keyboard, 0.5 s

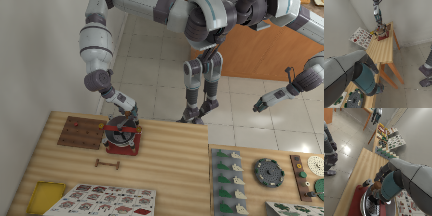R -153 888 473, -5 100 -7, 93 2 -36, 22, tips 21 35 153, 34 79 154, 9 77 154. L 566 887 519, -3 100 1, 92 2 40, 23, tips 21 -28 153, 22 -88 154, 9 -54 93. Base. Camera 1113, 3 87 50, 100 -3 0

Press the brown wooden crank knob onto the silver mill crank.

R> r7 s2 i1 l2 x15 middle -1 -1 0
